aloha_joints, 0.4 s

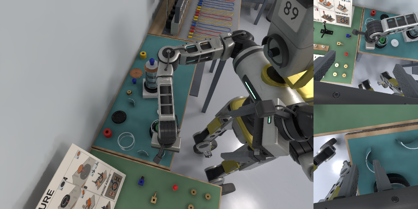R joints 87 3 -100 83 -91 80 13, 418 54 57, 0 0 -100, 92 -40 0, 28. L joints 147 65 -85 128 -56 88 -139, 291 170 426, 50 -32 -80, -54 -84 0, 110. Torso joints 441. Base. Camera 511 325 867, -11 -53 -84, -98 21 -1
[2.572, 1.132, -1.478, 2.230, -0.979, 1.533, -2.433, 1.00, 1.527, 0.061, -1.746, 1.447, -1.593, 1.393, 0.231, 0.26, 0.441, 0.000, 0.000, 0.000]

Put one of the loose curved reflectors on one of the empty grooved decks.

[2.572, 1.133, -1.478, 2.230, -0.979, 1.533, -2.433, 1.00, 1.495, 0.064, -1.769, 1.430, -1.620, 1.363, 0.220, 0.26, 0.441, 0.000, 0.000, 0.000]
